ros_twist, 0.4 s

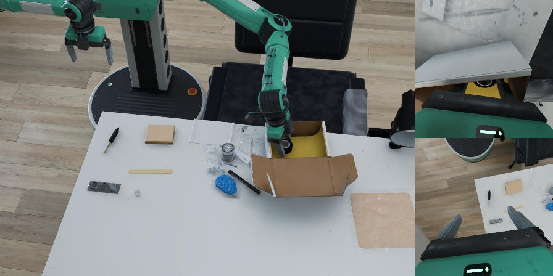R 576 49 336, 0 0 -100, 0 100 0, 110. L 599 681 25, 7 27 -96, -97 22 0, 62. Camera 1870 673 1585, -63 -13 -77, -16 99 -4

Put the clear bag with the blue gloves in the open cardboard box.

right_twist: {linear: {x: 0.000, y: 0.000, z: 0.000}, angular: {x: 0.00, y: 0.00, z: 0.00}}
right_gripper: {position: 0.110}
left_twist: {linear: {x: -0.002, y: 0.000, z: 0.028}, angular: {x: 0.00, y: 0.00, z: 0.00}}
left_gripper: {position: 0.062}
